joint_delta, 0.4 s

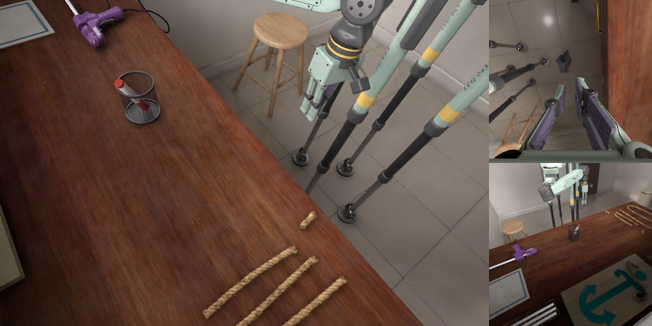R joints -13 91 -73 140 -80 101 28, 279 309 846, 5 4 -100, 81 58 6, 16. Torso joints 585. Camera 409 791 1312, 0 -54 -84, -98 -16 10

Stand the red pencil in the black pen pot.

R458377466529429561636500 T498
